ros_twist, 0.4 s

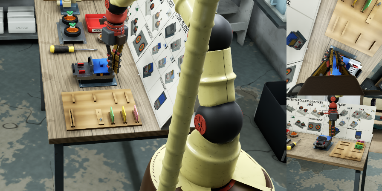R 669 -77 82, 0 0 -100, -13 99 0, 7. Base. Camera -655 734 1113, 65 -48 -60, -53 -84 10

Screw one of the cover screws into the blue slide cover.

twist: {linear: {x: 0.000, y: 0.000, z: 0.002}, angular: {x: 0.00, y: 0.00, z: 0.00}}
gripper: {position: 0.028}
cmd_vel: {linear: {x: 0.000, y: 0.000}, angular: {z: 0.000}}
